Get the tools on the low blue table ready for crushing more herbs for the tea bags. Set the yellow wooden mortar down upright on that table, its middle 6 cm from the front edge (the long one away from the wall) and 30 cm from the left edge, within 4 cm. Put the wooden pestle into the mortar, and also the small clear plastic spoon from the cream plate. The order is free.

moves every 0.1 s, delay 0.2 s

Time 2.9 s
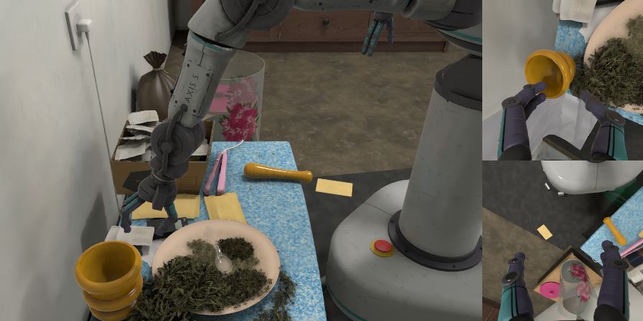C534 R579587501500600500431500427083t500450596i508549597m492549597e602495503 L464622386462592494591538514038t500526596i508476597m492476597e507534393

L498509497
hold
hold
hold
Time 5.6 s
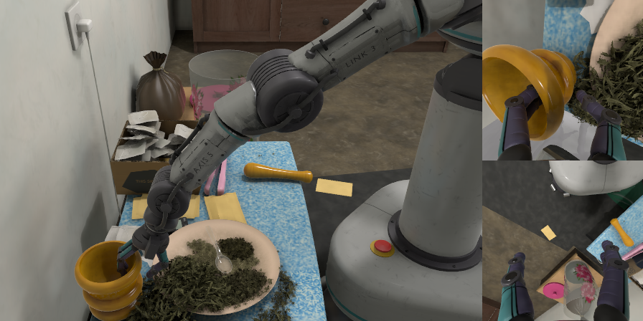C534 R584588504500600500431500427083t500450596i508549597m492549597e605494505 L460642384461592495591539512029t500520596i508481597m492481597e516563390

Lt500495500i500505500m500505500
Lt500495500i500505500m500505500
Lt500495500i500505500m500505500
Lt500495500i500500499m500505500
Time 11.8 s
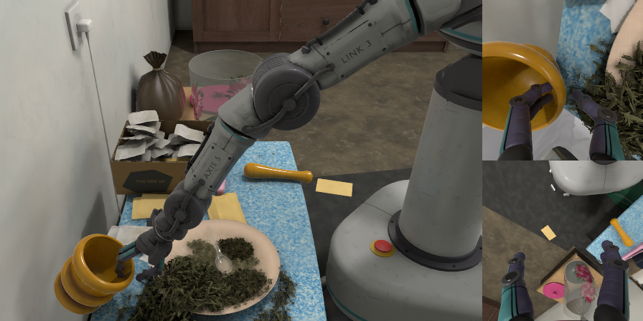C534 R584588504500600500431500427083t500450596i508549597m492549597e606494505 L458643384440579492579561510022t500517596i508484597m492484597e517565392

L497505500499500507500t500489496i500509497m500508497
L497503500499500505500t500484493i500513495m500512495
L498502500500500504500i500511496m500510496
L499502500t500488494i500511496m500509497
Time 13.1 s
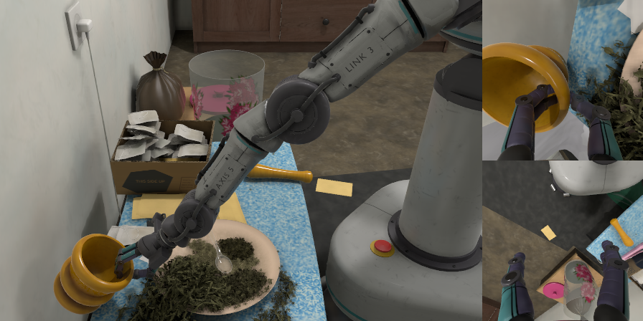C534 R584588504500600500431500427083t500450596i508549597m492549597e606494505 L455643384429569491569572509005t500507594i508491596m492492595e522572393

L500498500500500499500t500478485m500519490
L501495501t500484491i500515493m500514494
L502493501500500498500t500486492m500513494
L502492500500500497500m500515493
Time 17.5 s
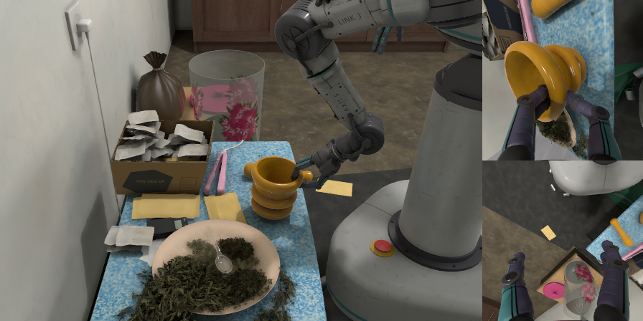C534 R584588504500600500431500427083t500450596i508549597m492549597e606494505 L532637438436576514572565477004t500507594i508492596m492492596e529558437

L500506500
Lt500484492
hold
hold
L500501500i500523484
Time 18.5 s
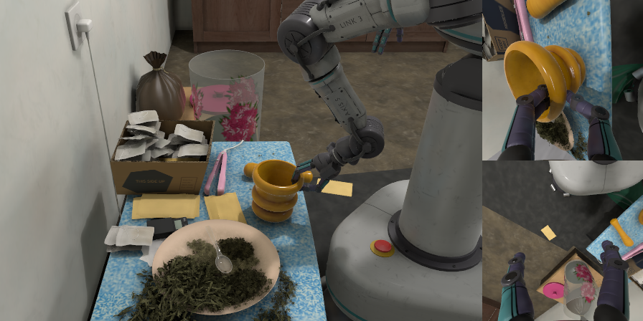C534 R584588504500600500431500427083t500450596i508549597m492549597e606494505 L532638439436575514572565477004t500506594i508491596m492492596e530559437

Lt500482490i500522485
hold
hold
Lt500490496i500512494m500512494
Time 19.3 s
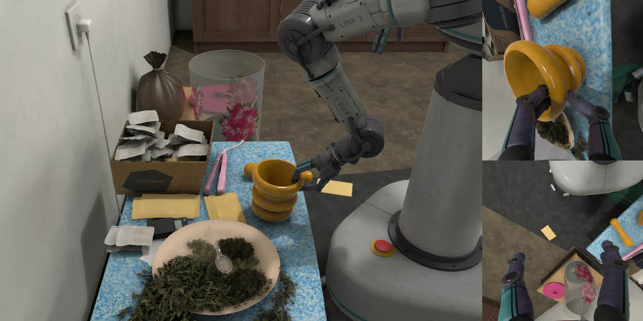C534 R584588504500600500431500427083t500450596i508549597m492549597e606494505 L532638439436575514572565477005t500507595i508491597m492492596e530559437

Lt500501500i500500499m500500499
Lt500505500i500496499m500496499
Lt500511501i500491500m500491500
Lt500514501i500487500m500486500
Lt500514501i500487501m500486501
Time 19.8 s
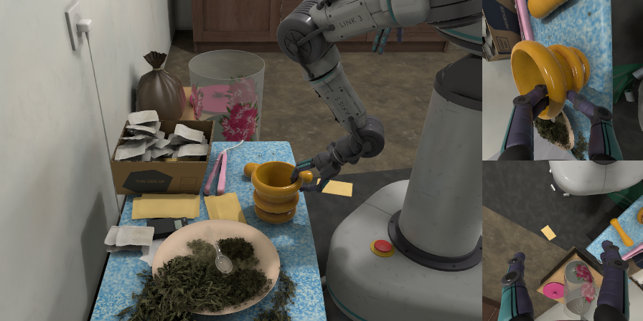C534 R584588504500600500431500427083t500450596i508549597m492549597e606494505 L532638439436575514572566477011t500510595i508488596m492489596e530559437

Lt500510500
hold
Lm500498500
hold
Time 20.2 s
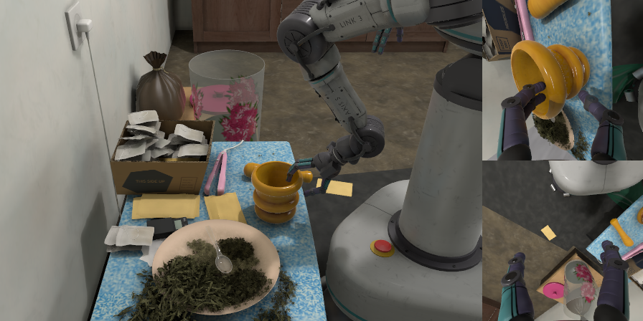C534 R584588504500600500431500427083t500450596i508549597m492549597e606494505 L532638439436575514572566477040t500526596i508475597m492474597e530559437

L500502500
L500500499
L501494499
L502485499500499500500
L502479501501498499500t500497500i500502500m500502500
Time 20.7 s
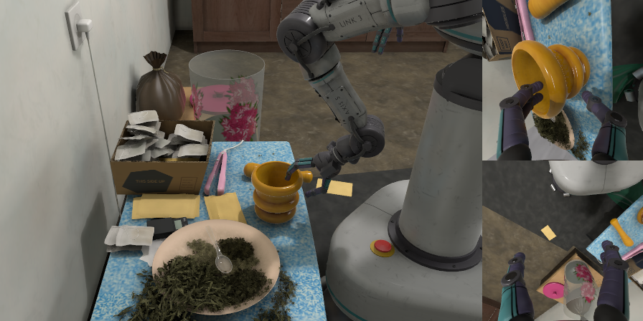C534 R584588504500600500431500427083t500450596i508549597m492549597e606494505 L532637438436575514572566477044t500528596i508473597m492473597e530559437

L502479502503495499500t500492499i500505499m500506499
L503484504504492498500t500498500i500502500m500502500
L503491507506489497500t500502500i500499500m500499500
L502497509507486496500i500498500
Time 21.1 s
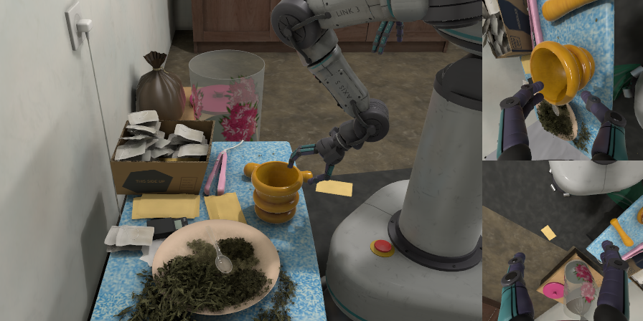C534 R584588504500600500431500427083t500450596i508549597m492549597e606494505 L533628439436576513574565482037t500524595i508475597m492476596e526551438

L502501510508484496500
L502503510509484496500
L502504510509484496500
L503504511508484495500
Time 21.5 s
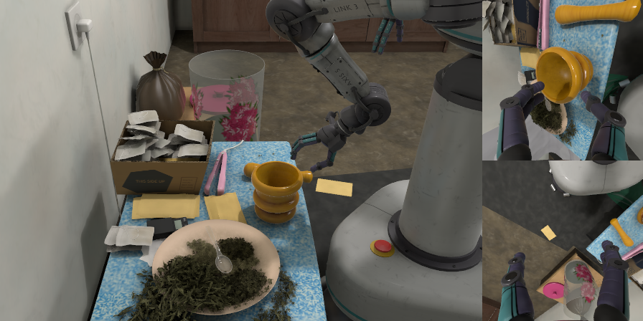C534 R584588504500600500431500427083t500450596i508549597m492549597e606494505 L534625442438578508578562502042t500527596i508474597m492474597e525550437

L502504511508483495500
L502504510509483496500
L502504510509484496500
L502503510509484496500
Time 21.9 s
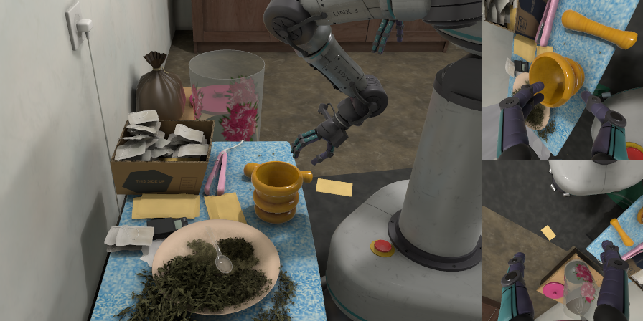C534 R584588504500600500431500427083t500450596i508549597m492549597e606494505 L535626447442581503578555529042t500527596i508474597m492474596e524551435

L502503509508484496500
L502503510508484496500
L502504510509484495500
L502504510509484495500
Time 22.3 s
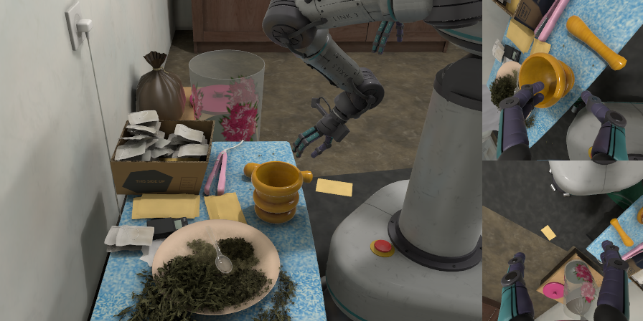C534 R584588504500600500431500427083t500450596i508549597m492549597e606494505 L536626451446584501571545554042t500527596i508474597m492474596e523552434

L502504510509484496500
L502503510509483496500
L502503510508483495500
L502504510508484495500
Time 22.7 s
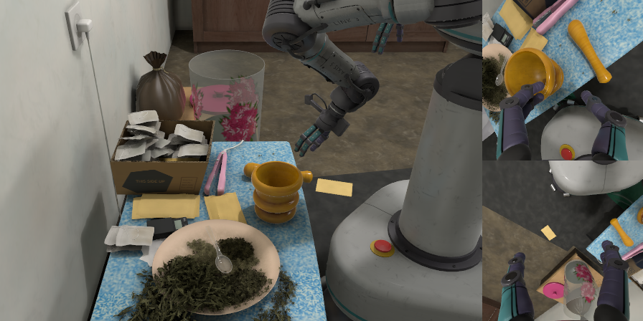C534 R584588504500600500431500427083t500450596i508549597m492549597e606494505 L537627455452588500558532575042t500527596i508474597m492474596e522553432

L502504510509484496500
L502503510509484496500
L502503510509484496500
L502505510508484496500
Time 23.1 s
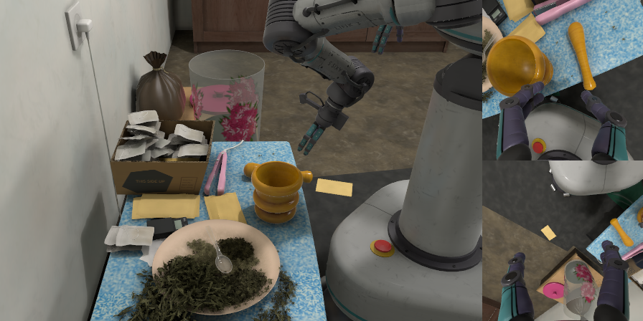C534 R584588504500600500431500427083t500450596i508549597m492549597e606494505 L538627460458591500539518590042t500527596i508474597m492474596e522555431

L502508510507486496500
L502513511506488497500
L502520511505491498500
L503526511503495498500
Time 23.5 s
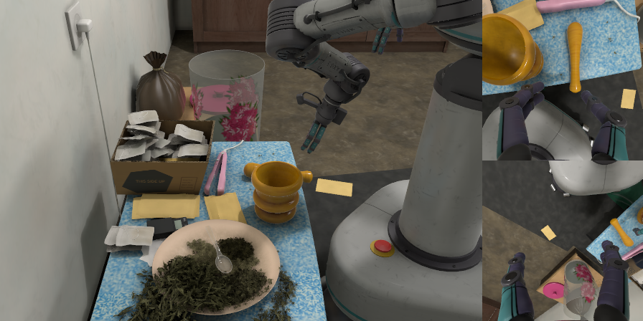C534 R584588504500600500431500427083t500450596i508549597m492549597e606494505 L538628464464593502518505598042t500527596i508474597m492474596e523557430

L502528510
L502525508
L501518505
L501511503
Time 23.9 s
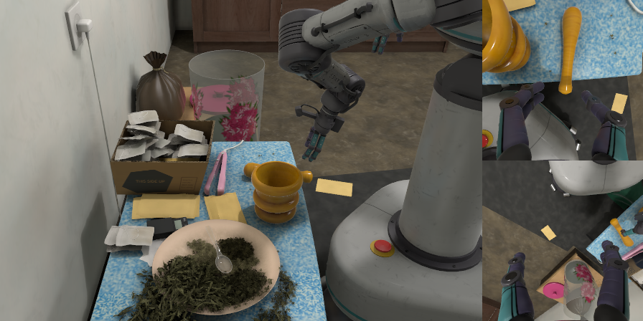C534 R584588504500600500431500427083t500450596i508549597m492549597e606494505 L539637469466594503509500600043t500527596i508474597m492474596e528563432

hold
L500504501
hold
hold
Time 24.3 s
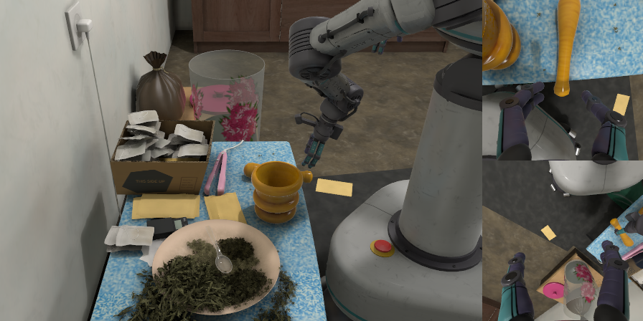C534 R584588504500600500431500427083t500450596i508549597m492549597e606494505 L540642470466594503509500600043t500527596i508474597m492474596e532566433

L498506500
L496510500
L495515500
L493519501
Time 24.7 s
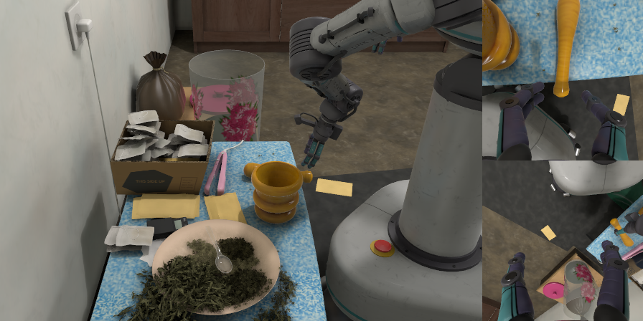C534 R584588504500600500431500427083t500450596i508549597m492549597e606494505 L539643470466594503509500600043t500527596i508474597m492474596e533567433

L492520501501501500500
L493520501
L494518500
L496515500
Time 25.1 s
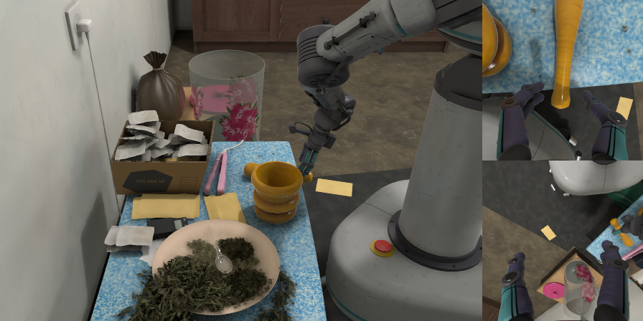C534 R584588504500600500431500427083t500450596i508549597m492549597e606494505 L537649471466594504510500600043t500527596i508474597m492474596e536570433

L497511500
L498507500
L499505500
hold
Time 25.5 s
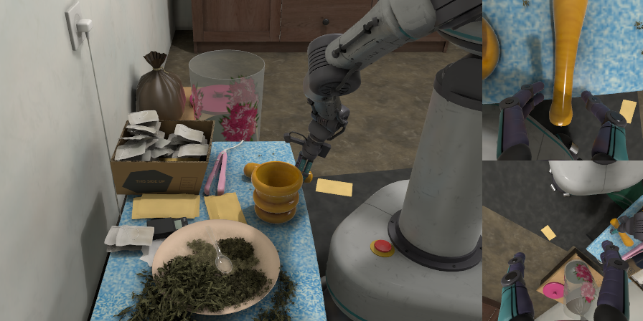C534 R584588504500600500431500427083t500450596i508549597m492549597e606494505 L535654471466594504510499599043t500527596i508474597m492474596e541573433

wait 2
L500502500t500496500i500503500m500503500
Lt500495500i500505500m500505500
Lt500495500i500505500
Lt500495500i500505500m500505500
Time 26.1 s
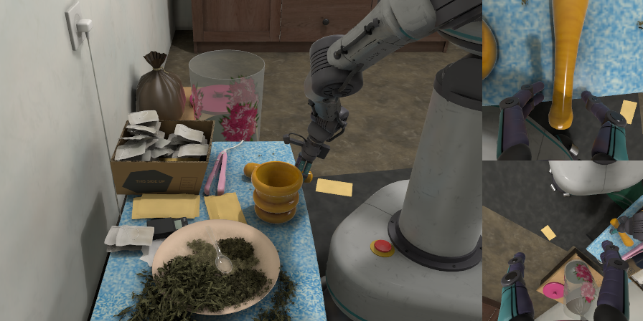C534 R584588504500600500431500427083t500450596i508549597m492549597e606494505 L534655471466594504510499599042t500527596i508474597m492474597e541573433

Lt500495500i500505500m500505500
Lt500495500i500505500m500505500
Lt500496500i500505500m500505500
Lt500496500i500505500m500505500
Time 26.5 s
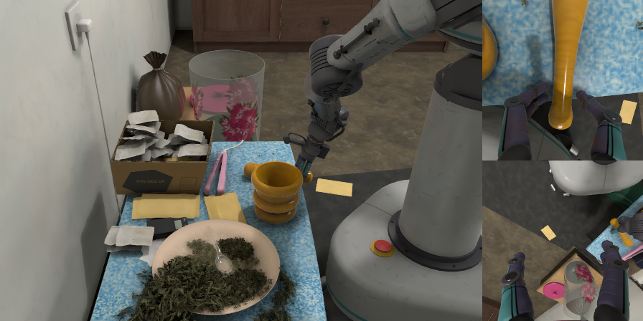C534 R584588504500600500431500427083t500450596i508549597m492549597e606494505 L534655471466594504510499599030t500521596i508480597m492479597e541573433

Lt500496500i500505500m500505500
Lt500496500i500505500m500505500
Lt500501500i500500499m500505500
Lt500494498i500505498m500504499
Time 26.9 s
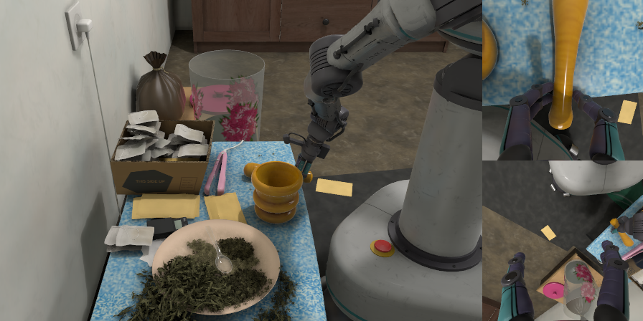C534 R584588504500600500431500427083t500450596i508549597m492549597e606494505 L534655471466594504510499599020t500516596i508485597m492486597e541573433

Lt500483493i500513495m500511496
Lt500474486i500519492m500517492
Lt500474485i500520491m500519490
Li500521491m500520490
hold
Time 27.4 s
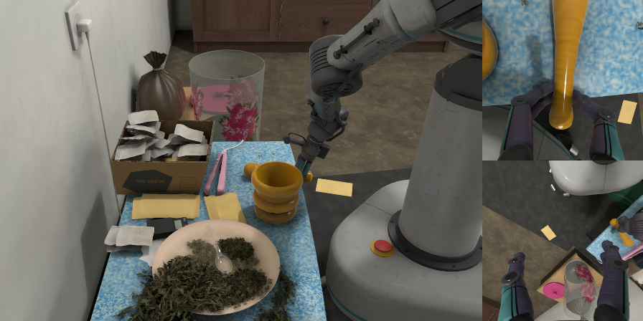C534 R584588504500600500431500427083t500450596i508549597m492549597e606494505 L534655471466594504510499599016t500514595i508486596m492487597e541573433

hold
L500501500499500498500
L500498500499500496500
L499494500499500492500
L498491501499500488500
L498488501498500485500
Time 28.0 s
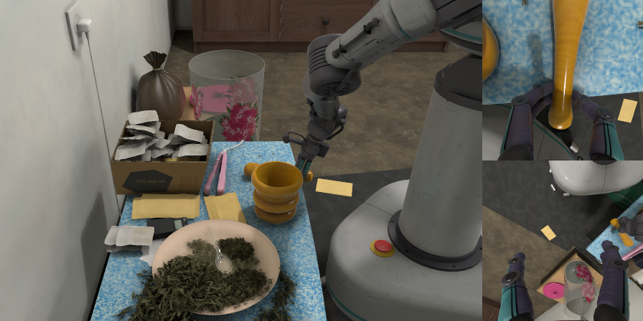C534 R584588504500600500431500427083t500450596i508549597m492549597e606494505 L534654471469595503510500599016t500514595i508487596m492487597e540573433

L498486500498500483500
L496485500498500482500
L495486501498500482500
L494487501498500482500
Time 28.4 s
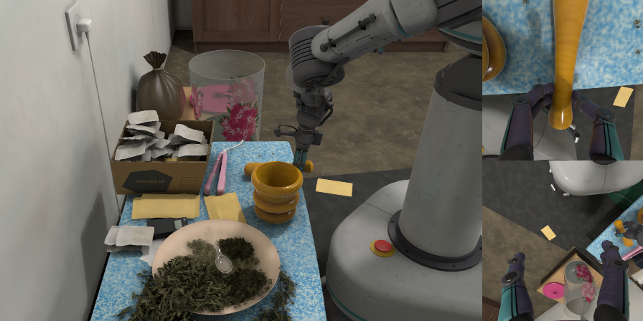C534 R584588504500600500431500427083t500450596i508549597m492549597e606494505 L534647471492600501510500599016t500514595i508487596m492487597e530567430

L492487501498500482500
L490487501499500482500
L489486501500500482500
L489484501500500483500
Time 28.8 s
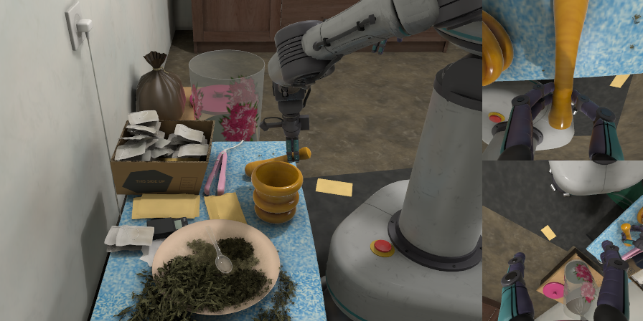C534 R584588504500600500431500427083t500450596i508549597m492549597e606494505 L531641471516599498510501599016t500513595i508487596m492487597e527565428

L489482502500501485500t500476486m500521489
L490476502500501487500
L492471501499500489500
L494471500498500491500
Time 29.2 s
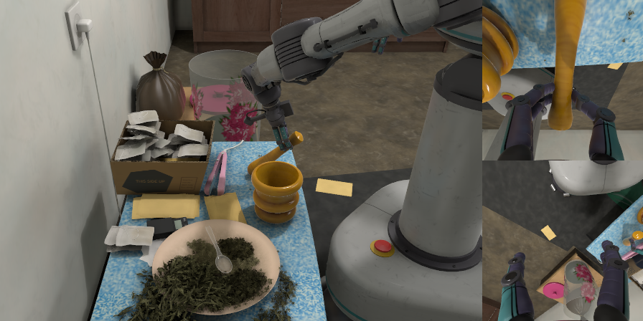C534 R584588504500600500431500427083t500450596i508549597m492549597e606494505 L527631472542591498510498599015t500513595i508487597m492487596e526563429

L495475499497500494500
L497482500498500496500
L498489500499500497500
L499496500
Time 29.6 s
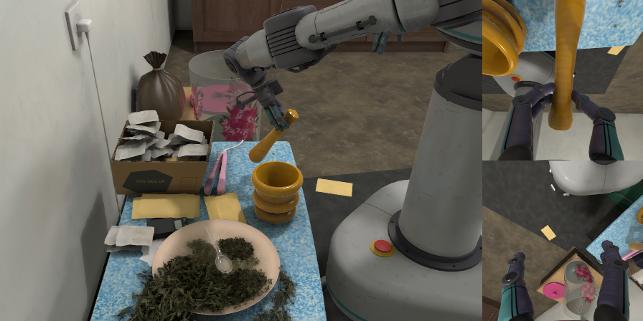C534 R584588504500600500431500427083t500450596i508549597m492549597e606494505 L524620472552585496510499600015t500513595i508487597m492487596e523559429

L500500500
hold
hold
L501499499
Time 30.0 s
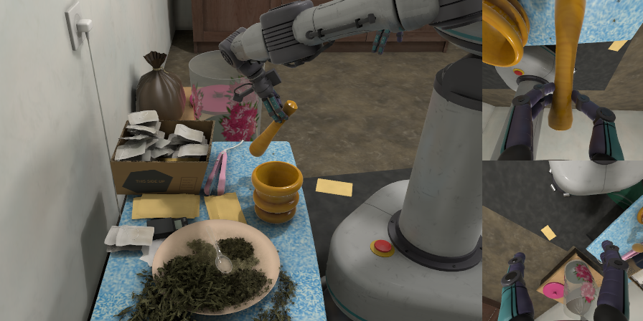C534 R584588504500600500431500427083t500450596i508549597m492549597e606494505 L524616472554584495510500600015t500513595i508487597m492487596e522557428

L501494497
L501488493499500499500
L502482490
L503477487
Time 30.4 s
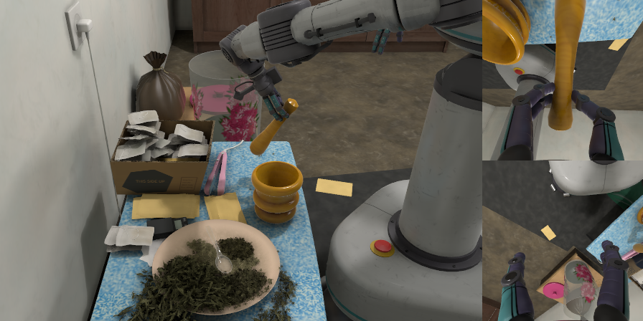C534 R584588504500600500431500427083t500450596i508549597m492549597e606494505 L524613471554584495510500600015t500513595i508487597m492487596e519556425

L504477483500500499500
L505482478500500498500e487494471
L506488473499500498500
L507494468499500498500
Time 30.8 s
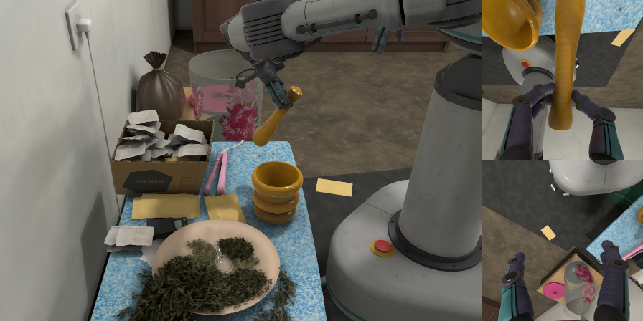C534 R584588504500600500431500427083t500450596i508549597m492549597e606494505 L526604466555583494510500600015t500513595i508487597m492487596e513551417

L507499465499500498500
L508503466499500498500
L508505468499500498500
L506510474500500498500
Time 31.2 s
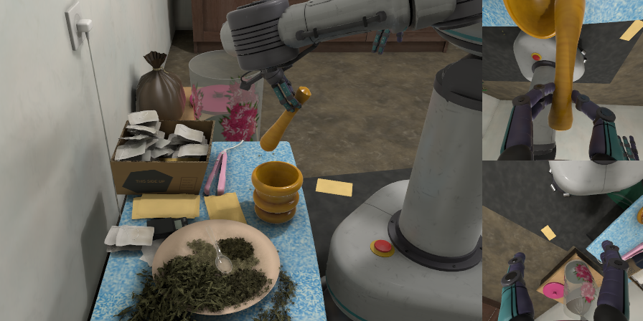C534 R584588504500600500431500427083t500450596i508549597m492549597e606494505 L528600453557582493510501600015t500513595i508487597m492487596e509550403

L504515482
L502521490
L500526495
L500529499
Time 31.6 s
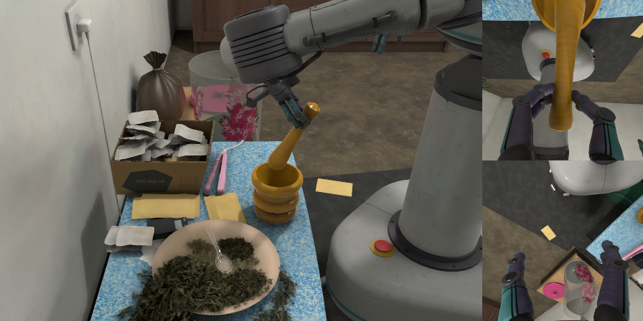C534 R584588504500600500431500427083t500450596i508549597m492549597e606494505 L531604441559580493510501600015t500513595i508487597m492487596e510551393

L500530500
L500529500
L501525500500500501500
L502520500500500502500
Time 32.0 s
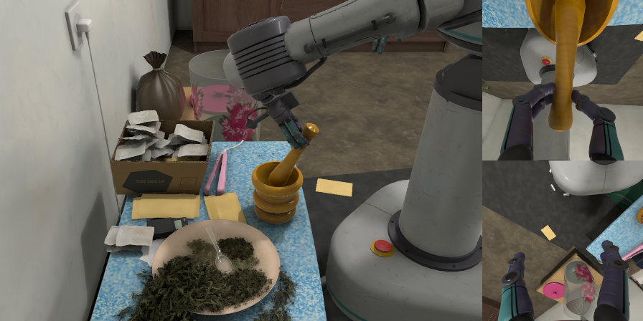C534 R584588504500600500431500427083t500450596i508549597m492549597e606494505 L531614441560580493510501600015t500513595i508487597m492487596e511554395

L503515500500500503500
L502510500500500503500
L502506500501500503500
L501504500
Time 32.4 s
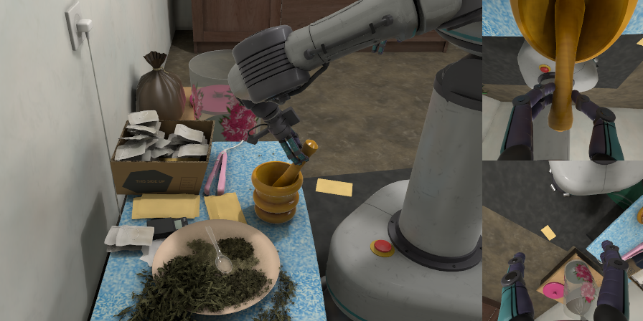C534 R584588504500600500431500427083t500450596i508549597m492549597e606494505 L532622441558581493510502600015t500513595i508487597m492487596e512558397

hold
hold
Lt500487495i500511496m500511496
Lt500500499i500501500m500501500
